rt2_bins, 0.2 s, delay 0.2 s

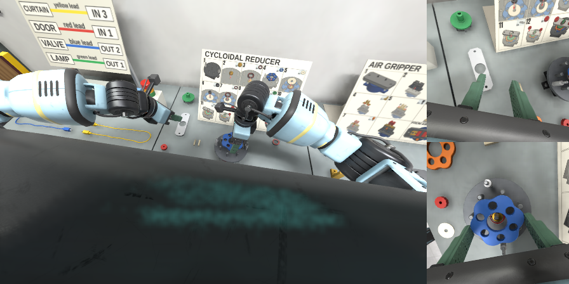R 403 -15 946, 0 12 -99, 100 -1 0, 84. L 443 223 997, 53 -30 -80, -49 -87 0, 40. Base. Camera 77 11 1429, 53 9 -84, 17 -99 0

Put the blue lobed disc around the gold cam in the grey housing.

0 127 127 125 128 128 128 82 128 128 128 128 128 128 161 128 128 128
